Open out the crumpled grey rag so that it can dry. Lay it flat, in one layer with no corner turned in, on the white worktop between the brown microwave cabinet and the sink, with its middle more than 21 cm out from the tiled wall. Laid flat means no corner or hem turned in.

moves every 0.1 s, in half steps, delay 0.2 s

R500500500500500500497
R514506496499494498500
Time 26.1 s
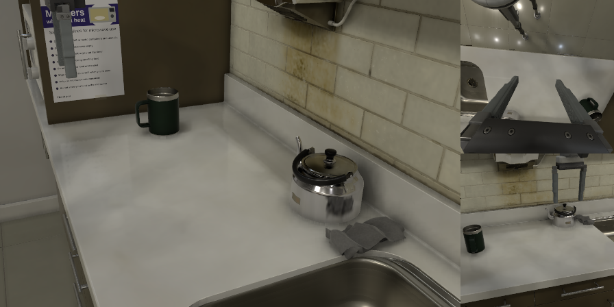C523 R430551463500600500458500591080e386451399

R539518491497484495495
R569530482497474490500
R592540478497464488494
R607548473496456486500
R618552471493452485494
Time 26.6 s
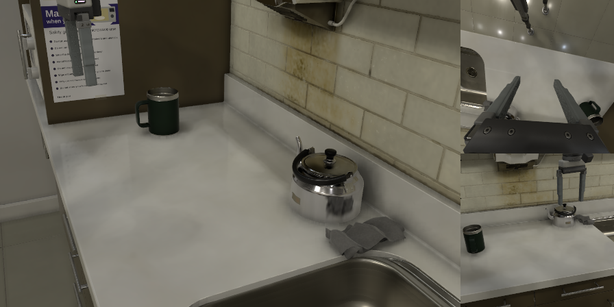C523 R440555460505600498446504584067e389452402

R622554471494450483500
R625554472494450483495
R625554472494450483500
R623552473494450483494
R621552472496450481500
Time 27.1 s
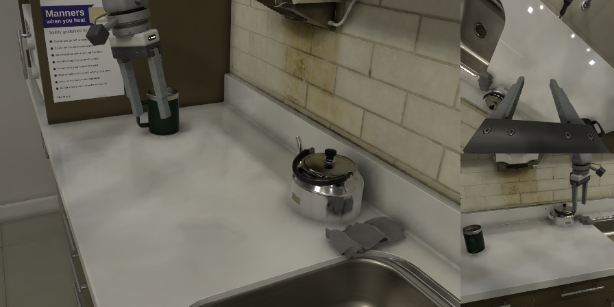C523 R472569453519598498416517552055e404458408

R622552474496450481494
R625552474494450483500
R621552476494450483493
R619554477496446481500
R620558479495442480495
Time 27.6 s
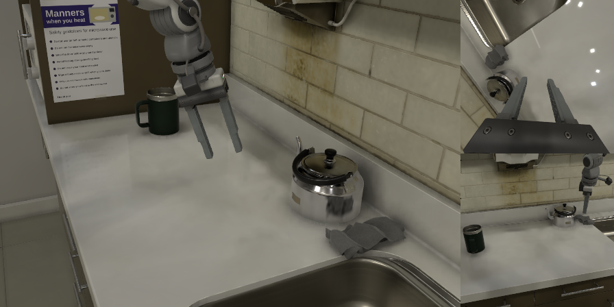C523 R504584445532595505406532508037e424469408

R612560484495448480500
R598560492495460484494
R586564500493466485500
R575570509491470485497
R560566515492474486500
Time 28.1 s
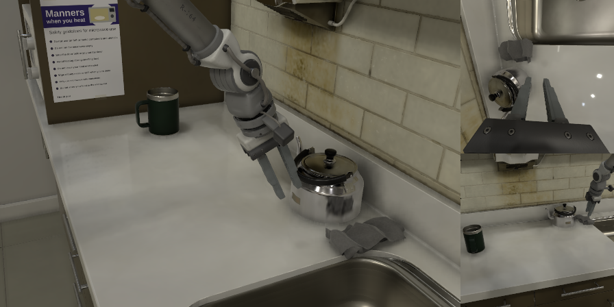C523 R533600440541590516417544466025e446488398

R544554515493480488500
R527532510495488491500
R511512507
hold
hold
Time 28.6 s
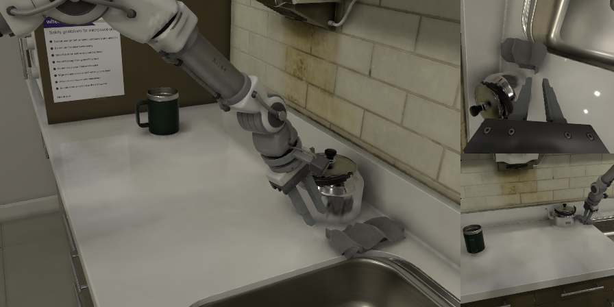C523 R545613443546587518430548448022e456506399

R501502502500498500497
R511516503500498500497
R520530502
R524536504
R524534504
R521530504
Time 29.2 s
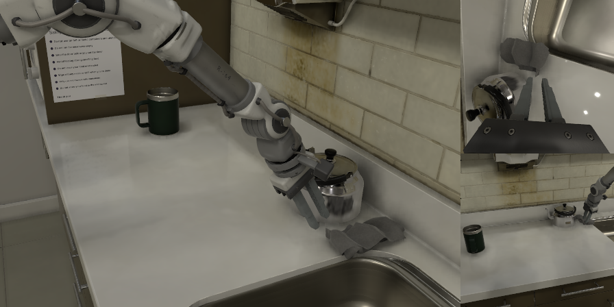C523 R547616443546587518430548447019e457510399

R516526504
R509514504
hold
hold
R498504501502500499497
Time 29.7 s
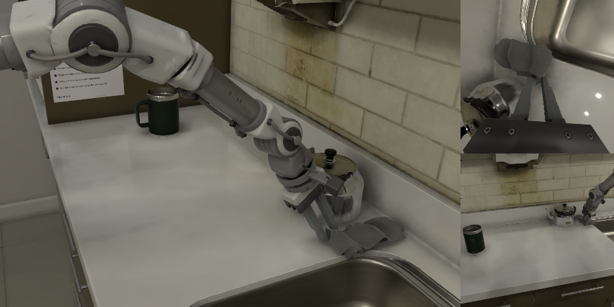C523 R552623444546587518430548447020e460520400

hold
R500502500500500500497
hold
R501500502500500500497
hold
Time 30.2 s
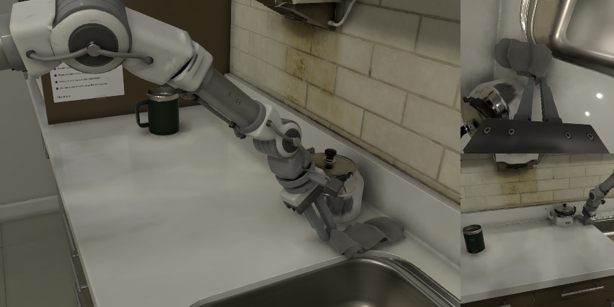C523 R552623444546587519430549447013e460520399

R500500500500502500497
hold
R500500500500500500497
hold
hold
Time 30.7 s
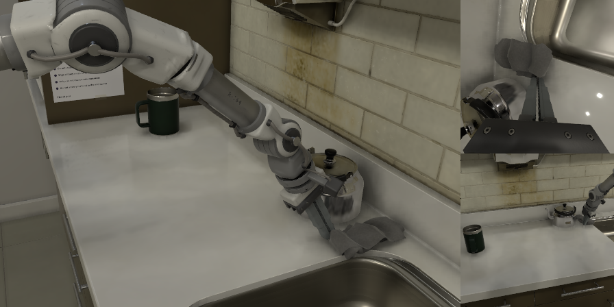C523 R552623444546587518430549448004e460520400

hold
R500498500
R500498500500500500506
R499498498
R493494497
R485488495
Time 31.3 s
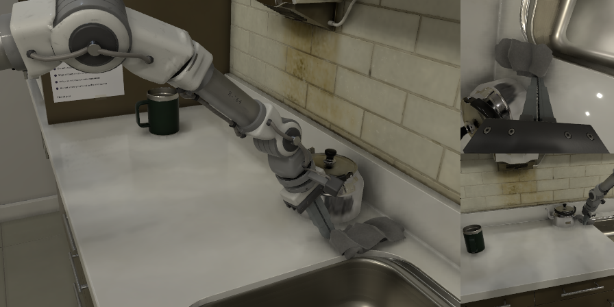C523 R552623444546587519430549448002e460520400

R483484494
R483486494
R491490496
hold
hold
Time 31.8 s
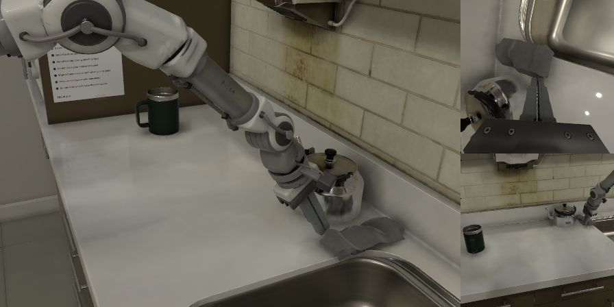C523 R549620443547586519430549448002e459514399

hold
hold
hold
hold
R481496492507504491500
R464492482513508483500
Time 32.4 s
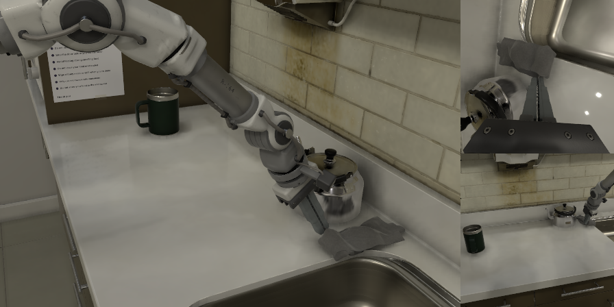C523 R548620443546587519430549448002e458513399

R450488474514510480500
R446492472511512484500
R452494475509514488500
R462496479505512490500
R480498486503506493500
